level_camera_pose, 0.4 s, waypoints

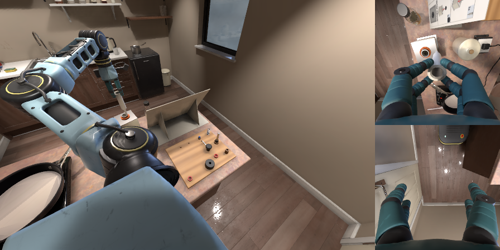R 495 293 -56, 0 100 0, -53 0 85, 112, tips 19 -66 131, 19 66 131, -19 66 131, -19 -66 131. L -350 330 553, 1 100 -1, 49 -1 -87, 11, tips 19 13 131, 19 -14 130, -19 -14 130, -19 13 130. Base. Head 58 45. Camera 1577, 0 71 71, 100 0 0
R624573236500600500447500585112t500500500i500500500m500500500r500500500 L412582388501600499549499413011t500500500i500500500m500500500r500500500 B500500500 E500500

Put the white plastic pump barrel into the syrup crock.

L402585398500600500549500413000t499493497i501513495m500514494r500489495 B500500499 E499500
